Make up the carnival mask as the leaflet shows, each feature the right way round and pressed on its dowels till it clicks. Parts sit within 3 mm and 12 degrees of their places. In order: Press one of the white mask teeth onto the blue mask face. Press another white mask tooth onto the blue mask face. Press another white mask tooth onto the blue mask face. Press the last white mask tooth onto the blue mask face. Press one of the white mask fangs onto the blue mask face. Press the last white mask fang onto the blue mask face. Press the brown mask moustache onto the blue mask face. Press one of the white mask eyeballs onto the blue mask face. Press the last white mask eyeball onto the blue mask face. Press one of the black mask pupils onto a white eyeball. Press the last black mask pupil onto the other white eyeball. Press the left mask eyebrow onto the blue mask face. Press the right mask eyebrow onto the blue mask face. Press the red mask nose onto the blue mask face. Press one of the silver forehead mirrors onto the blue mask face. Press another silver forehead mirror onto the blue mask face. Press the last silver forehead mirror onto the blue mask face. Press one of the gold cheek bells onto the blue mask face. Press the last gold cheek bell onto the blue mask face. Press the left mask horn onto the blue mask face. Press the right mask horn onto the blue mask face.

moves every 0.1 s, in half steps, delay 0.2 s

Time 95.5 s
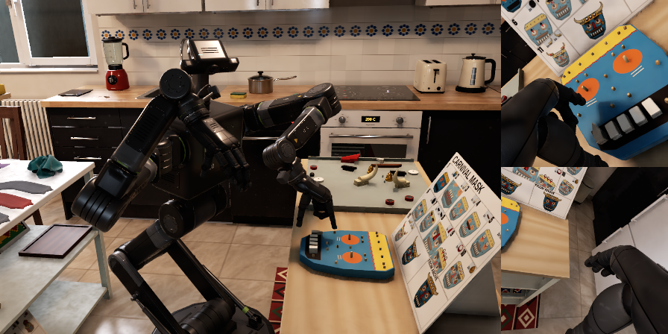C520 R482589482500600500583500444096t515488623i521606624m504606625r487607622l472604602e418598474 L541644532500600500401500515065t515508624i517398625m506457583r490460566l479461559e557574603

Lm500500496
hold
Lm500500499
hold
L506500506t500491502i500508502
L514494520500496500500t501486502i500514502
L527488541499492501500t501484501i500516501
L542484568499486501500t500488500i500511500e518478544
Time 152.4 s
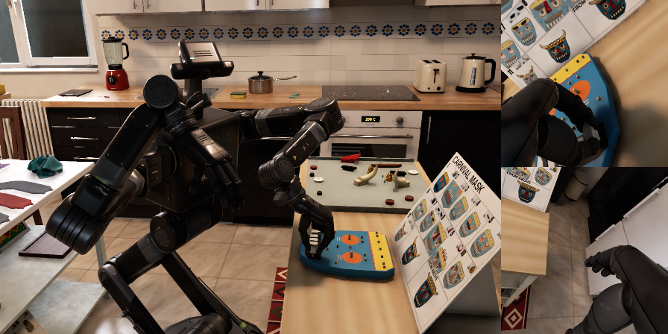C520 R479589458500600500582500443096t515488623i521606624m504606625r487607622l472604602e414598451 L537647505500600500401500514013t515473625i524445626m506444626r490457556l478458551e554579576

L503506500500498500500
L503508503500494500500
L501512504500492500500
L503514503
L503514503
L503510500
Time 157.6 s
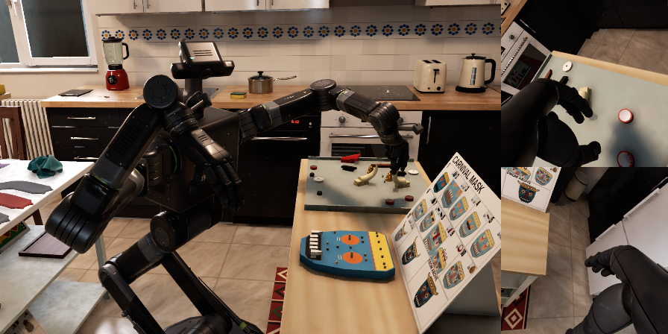C520 R479589458500600500582500443096t515488623i521606624m504606625r487607622l472604602e413598451 L620631610499600500442499419033t515477624i524429625m506429625r490460566l479461560e564580654

L538512639500468500500
L533516639500468500500
L528520640501468499500
L524524636501470499500
L520526635501472499500
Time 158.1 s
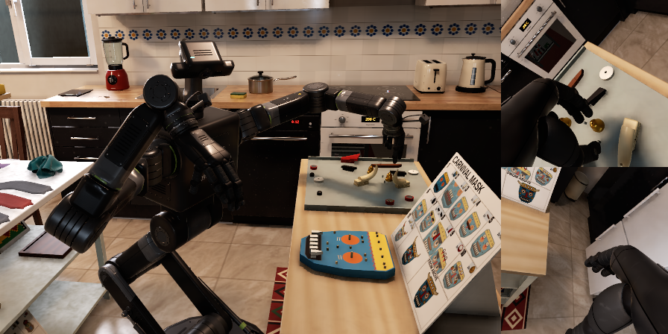C520 R479589458500600500582500443096t515488623i521606624m504606625r487607622l472604602e413598451 L627634640500600499463499407033t515477624i524429625m506429625r490460566l479461560e559585667

L514532626500474500500e474518539
L512534617500476500500e476512535
L510538602500478500500
L508538588501482501500
L505538568501486501500
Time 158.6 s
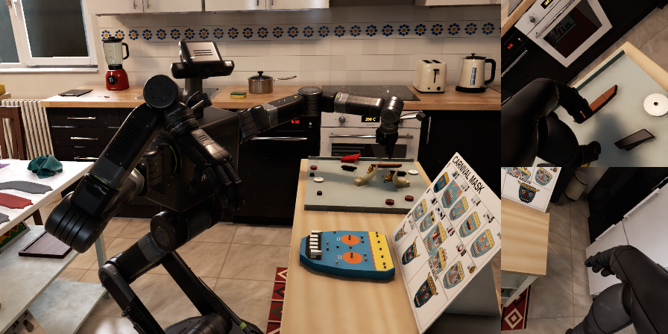C520 R479589458500600500582500443096t515488623i521606624m504606625r487607622l472604602e413598451 L630640669500600499483499401033t515477624i524429625m506429625r490460566l479461560e555589674

L504532552503490500500
L504526535501492499500
L505520523
L506512511
hold
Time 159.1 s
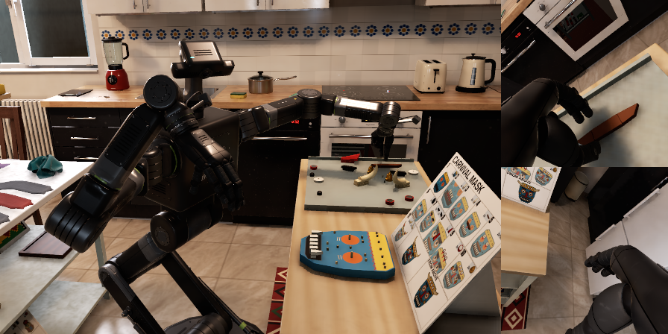C520 R479589458500600500582500443096t515488623i521606624m504606625r487607622l472604602e413598451 L630647681500600500492500400033t515477624i524429625m506429625r490460566l479461560e554592675

hold
hold
L514516500t500496500i500505500m500504500
L521530499i500502500m500502500r500500499l500500499
L524540499t500499500l499500500
L518538499499498501500t500499500i500501500m500501500l500499500
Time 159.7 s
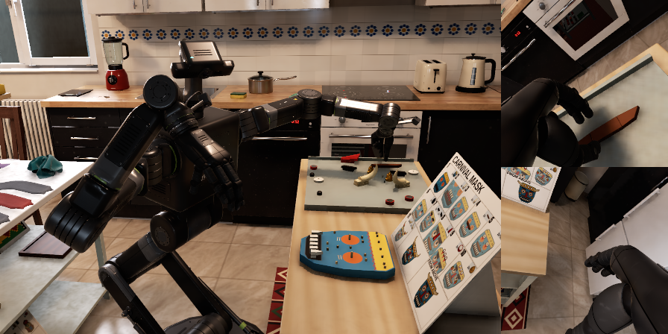C520 R479589458500600500582500443096t515488623i521606624m504606625r487607622l472604602e413598451 L631649681500600500491500400027t515474624i524432625m506432625r490460566l479461559e555592674

L511530500t500495499i500504499m500503499r500500499l500500499
L507522501t500499500i500501500m500501500r500500501l501500500
L506514503t500496499i500502499m500502499r500500499
Lt500501501i500500501m500500501r500500501l500500501
Lt500498500i500501500m500501500r500500499
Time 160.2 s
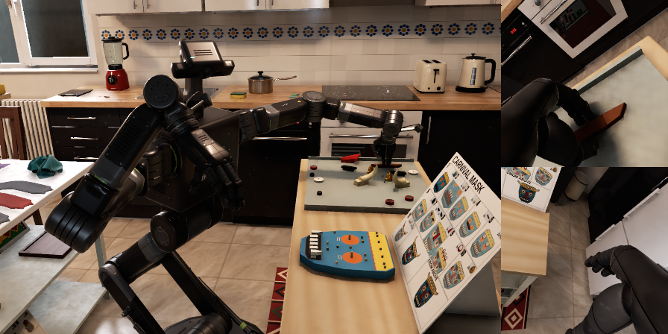C520 R479589458500600500582500443096t515488623i521606624m504606625r487607622l472604602e413598451 L633655681500600500492500400023t515471624i524434625m506434625r490460566l479461559e557593671

L506504500t500494499i500502500m500503500r500500497l500500498
Lt500502500i500499500m500499500r500500501l501500500
Lt500497500i500504500m500504500r500500501l500500501
L504506501501500501500
Lm500505500
Lt500501500i500499500m499500500
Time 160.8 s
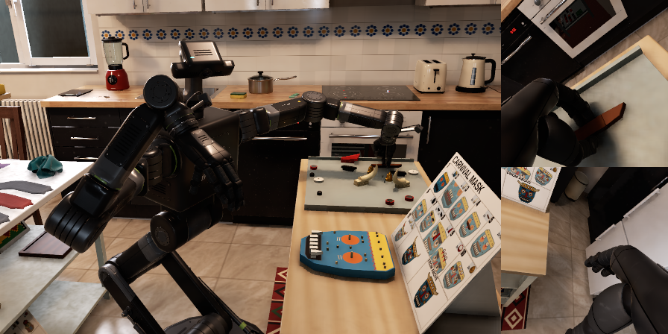C520 R479589458500600500582500443096t515488623i521606624m504606625r487607622l472604602e413598451 L633655681500600500492500400018t515469624i524436625m506436625r490460566l479461560e557593671

Lt500496499i500501499m500501499l501500499
L507504501500502500500t500492498i499503499m500503498r500500497l501500497
L507502501
L507496501500500500500i499504499r500500497l501500497
L504484501r500500497l501500497
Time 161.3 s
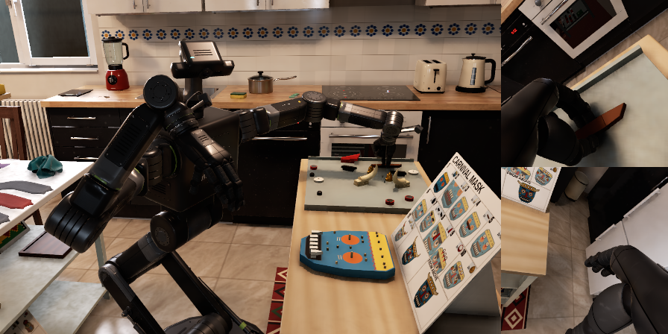C520 R479589458500600500582500443096t515488623i521606624m504606625r487607622l472604602e413598451 L633655681500600500491500400015t515467624i523438625m506438625r490460563l479461558e557593671

L504464501i500504499r500500497
L504462501t501493498r500500497l500500498
L506476500r500500497l500500498
hold
Lm500504499r499499498l500499498
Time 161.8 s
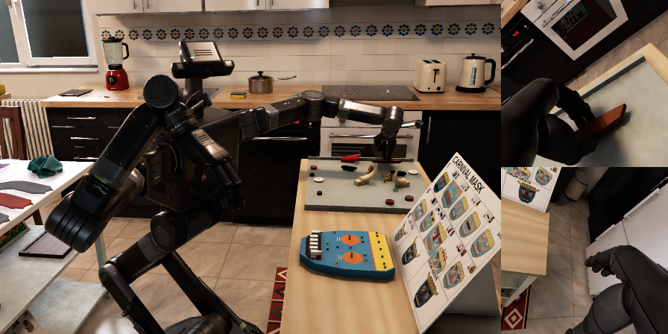C520 R479589458500600500582500443096t515488623i521606624m504606625r487607622l472604602e413598451 L633649681500600500492500400014t515467624i524438625m506438625r491460560l479461554e556592672

hold
hold
Lr500499499l500499499
hold
L506504503
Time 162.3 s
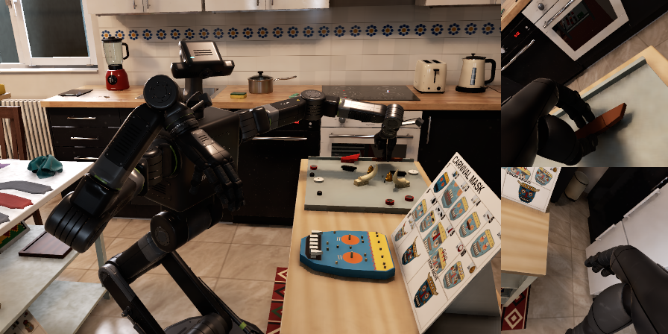C520 R479589458500600500582500443096t515488623i521606624m504606625r487607622l472604602e413598451 L633648681500600500492500400014t515467624i524438625m507438625r490459557l478459552e557592672

Lr500498499l500499499
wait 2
L503486486500504500500
L497468469500508500500
Re476500504 L491448442500514500500e479480524
L485440422500520500500
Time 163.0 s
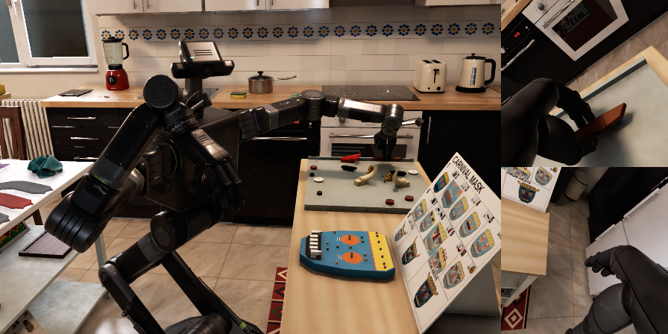C520 R479589458500600500582500443096t515488623i521606624m504606625r487607622l472604602e413598451 L633646679500600500490500401014t515467624i524438625m507438625r490457556l478458551e556591673

L478440395500528500500
L473446381500532503500
L469458371500534503500
L464468367499534501500e501480493
L460478365499536501500
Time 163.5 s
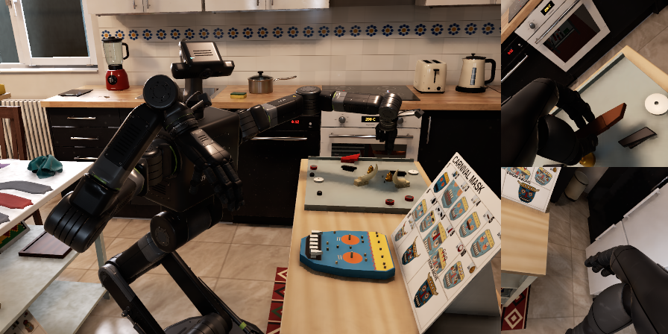C520 R479589458500600500582500443096t515488623i521606624m504606625r487607622l472604602e413598451 L627633658500600501471501404014t515467624i524438625m507438625r490457556l478458551e554587674

L456482364499536501500
L453490364500538503500
L450494364499538501500e517476466
L447502364499538501500e520470458
L445504367499536501500e523472449
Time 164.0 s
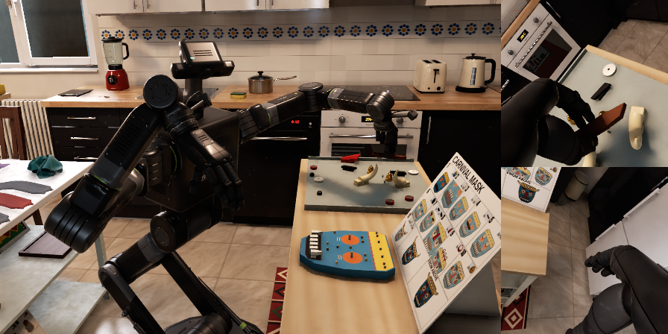C520 R479589458500600500582500443096t515488623i521606624m504606625r487607622l472604602e413598451 L616627626501600501444501417014t515467624i524438625m507438625r490457556l478458551e558583667

L440508368500538503500e525470439
L440512371500538503500
L437514371499538501500
L435516374499536501500
L432518376499536501500e521476412
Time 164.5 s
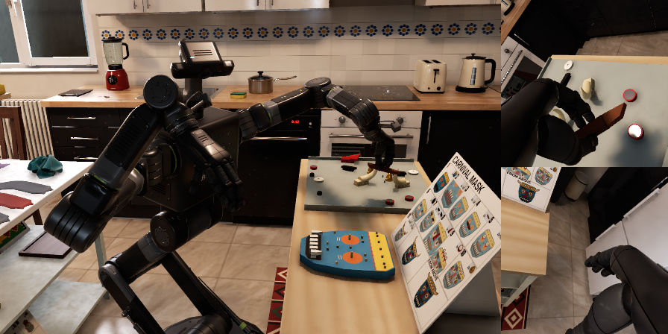C520 R479589458500600500582500443096t515488623i521606624m504606625r487607622l472604602e413598451 L601628594501600501421501438014t515467624i524438625m507438625r490457556l478458551e564577653

L429520376499536501500e516472403
L428522378499538501500
L428524381499536501500
L423528382499538501500
L422530383499536501500e498490384
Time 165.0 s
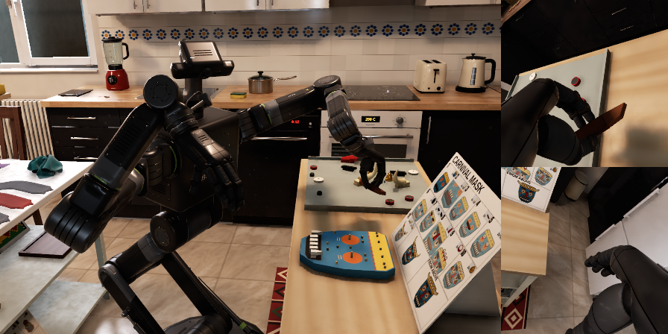C520 R479589458500600500582500443096t515488623i521606624m504606625r487607622l472604602e413598451 L584632565501600501407501464014t515467624i524438625m507438625r490457556l478458551e568574632

L420532388499536501500
L419532392500534500500
L422534400499532501500
L429532407499530501500e477506397
L437530422499526501500e473504406
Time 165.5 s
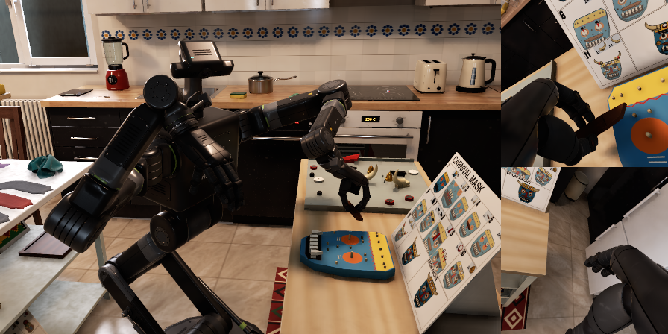C520 R479589458500600500582500443096t515488623i521606624m504606625r487607622l472604602e413597451 L564639538501600501400501493014t515467624i524438625m507438625r490457556l478458551e567575607

L445530433500524500500
L454526447499518501500
L465524459499514501500
L478516472497510500500
L486512480
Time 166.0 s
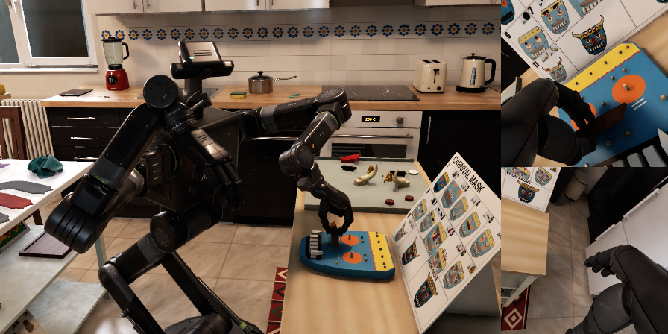C520 R479589458500600500582500443096t515488623i521606624m504606625r487607622l472604602e414597451 L550646521500600501401500512014t515467624i524438625m507438625r490457556l478458551e563578591

L494508491500504500500
L500504497
hold
hold
hold
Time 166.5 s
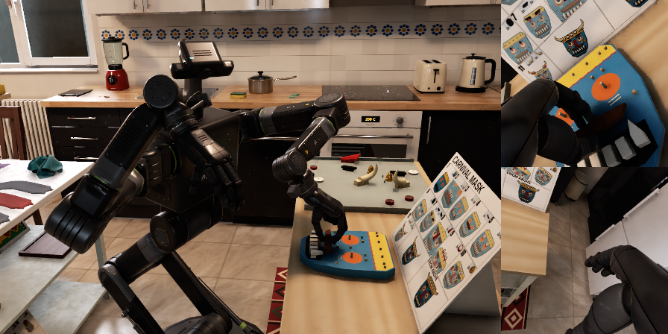C520 R479589458500600500582500443096t515488623i521606624m504606625r487607622l472604602e414597451 L547648518501600501401500516014t515467624i524438625m507438625r490457556l478458551e562579589

hold
L503500500
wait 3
L503506500
L501510501500498500500
L501514501
L501514501
L503512500
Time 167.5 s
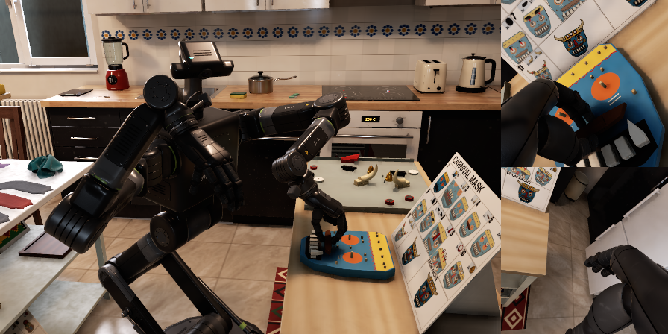C520 R479589458500600500582500443096t515488623i521606624m504606625r487607622l472604602e414597451 L547649518501600501401501515014t515467624i524438625m507438625r490457556l478458551e562580588

L503510500
hold
hold
hold
L503512500t501491498i499505499
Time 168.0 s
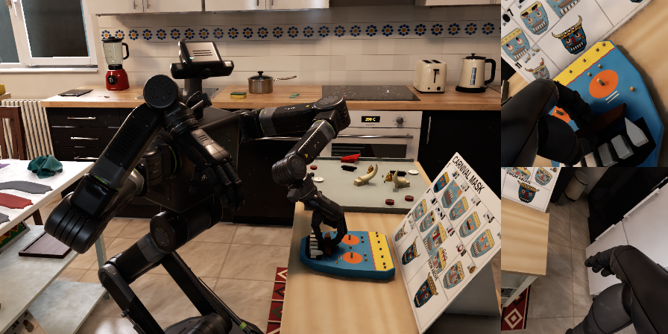C520 R479589458500600500582500443096t515488623i521606624m504606625r487607622l472604602e414597451 L547650518501600501401501515014t515467624i524438625m507438625r490457556l478458551e562581588

L503520500t502485495i499508498m499507497r500500501l501500501
L504520501t502482494i499509498m499508497
L504512501t502481493i499509497m499509497r499500500
L504504501m500508497e490492484
L503498500l500500499e492486489
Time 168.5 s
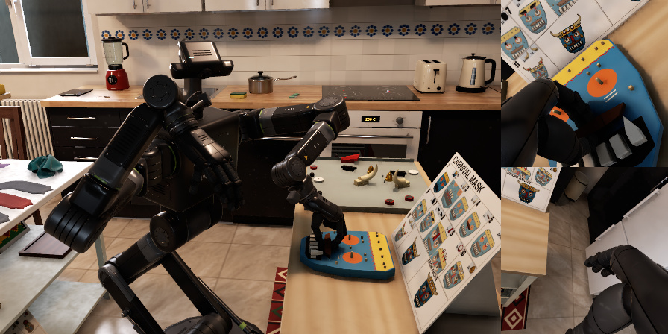C520 R479589458500600500582500443096t515488623i521606624m504606625r487607622l472604602e414597451 L547651518501600500401501515013t515467624i524439625m506439624r490457557l479458551e562582588

L503494500
L503494500
hold
hold
L503498500t501490498i499504499m500504499
L503500500t500501500i500501500m500501500
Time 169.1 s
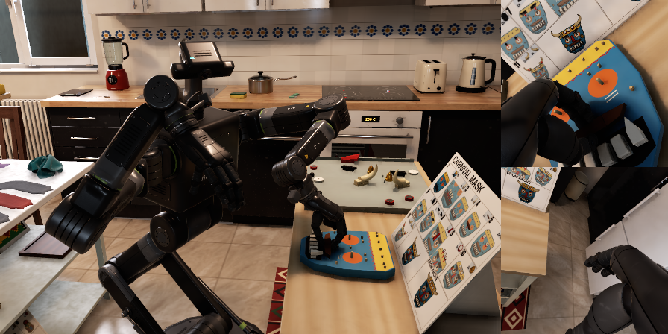C520 R479589458500600500582500443096t515488623i521606624m504606625r487607622l472604602e414598451 L547651518501600501401501515014t515467624i524438625m507438625r489457556l478458551e562580588

Li500499500m500499500
Lt500501500i500499500m500498500
L501496501t500501499i500498499m500498499
L503492503t500502500i500497500m500497500
L504476501t500503500m500498500
L507464507500502500500r500501502l500501502
L521462533499516501500r500501504l500501503
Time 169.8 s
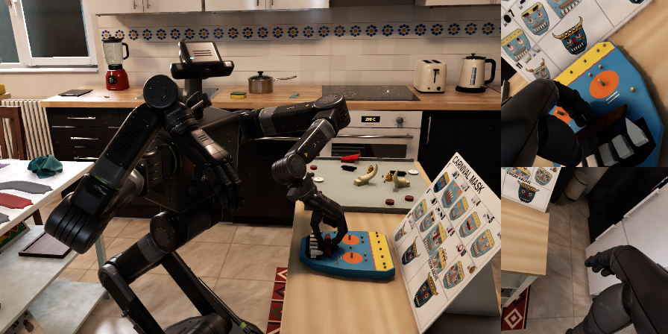C520 R479589458500600500582500443096t515488623i521606624m504606625r487607622l472604602e414598451 L546649518501600501401501515021t515470624i524435625m507435625r489457556l478458551e562579588

L536474568499530501500t500501500m500499500r501503505l501502506e526472586
L551482604499546501500r500501506l500501504e536478639
L555486625500556500500l500500503e531486677
L554488635501562501500r500499503l500500502e515502701
L551492638501564501500i500499500r500500502e491520711
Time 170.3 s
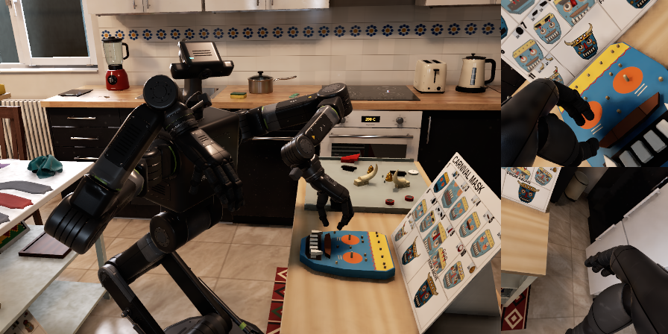C520 R479589458500600500582500443096t515488623i521606624m504606625r487607622l472604602e414597451 L555641535501600500409501541023t515472624i524434625m507434625r490460563l478460557e568575615

L547494639500564500500r500500502e464534717
L541496642500564500500l501500501
L533498636500562500500r500500501
L529500632501560501500
L523502629501558501500l500501501
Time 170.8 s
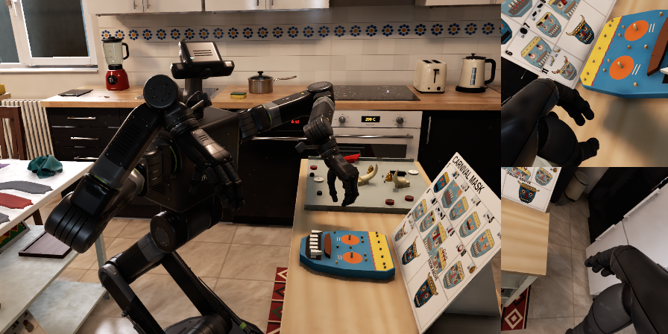C520 R479589458500600500582500443096t515488623i521606624m504606625r487607622l472604602e413598451 L564640567501600499441501581024t515472624i524433625m507434625r490460566l479460559e559585667

L519504630501558501500
L513506636501562501500
L509508640503564500500
L503510646503566500500e409560553
L497512643501564501500e420556539
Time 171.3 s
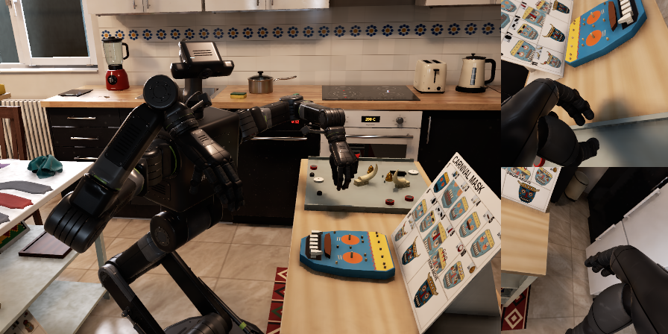C520 R479589458500600500582500443096t515488623i521606624m504606625r487607622l472604602e413598451 L567640599500600499485501599024t515472624i524433625m507434625r490460566l478461560e535601693

L492514637501562501500
L489518629503558503500
L486520617504552501500
L485522602504546501500
L488520585504538501500
